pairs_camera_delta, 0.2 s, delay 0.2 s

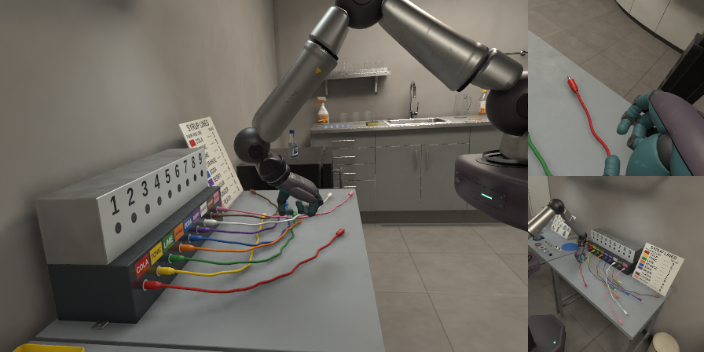R 85 97 953, -1 85 53, 99 -6 10, 15, tips 17 26 106, 17 68 108, 6 44 74, -10 40 66, -22 39 60. Base. Camera 416, -7 -97 -21

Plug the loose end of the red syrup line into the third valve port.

position x=+73 y=-21 z=+48 rotation rx=-1.2 ry=+18.1 rz=+2.8 grip=+1 thumb thumb_x=+0 thumb_y=+0 thumb_z=+0 index index_x=+0 index_y=+1 index_z=-1 middle middle_x=-1 middle_y=-1 middle_z=-1 ring ring_x=+0 ring_y=+0 ring_z=+0 little little_x=+0 little_y=+0 little_z=-1 | base forward=+0 left=+0 turn_left=+0.0
